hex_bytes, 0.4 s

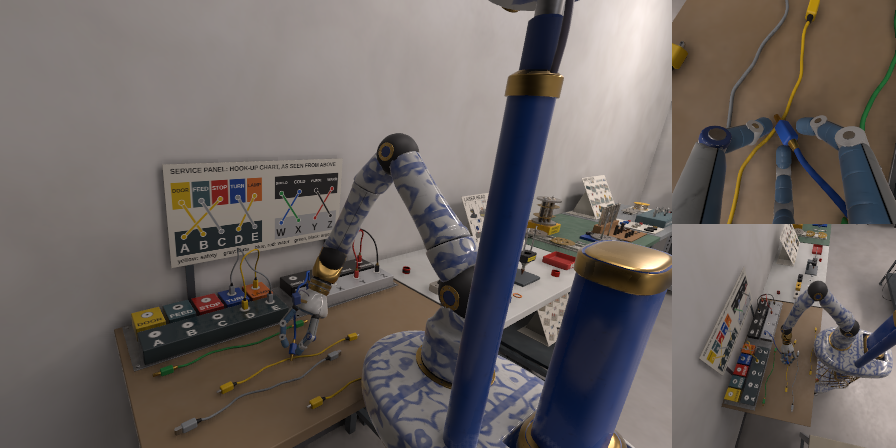R -72 584 786, -33 83 -44, -51 24 83, 31, tips 0 -23 147, 20 12 146, -21 11 146. Base. Camera 611, 2 30 95, 100 -6 0

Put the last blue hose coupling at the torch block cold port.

800800800800800800D688008418007DD7E88018357E6801800800800
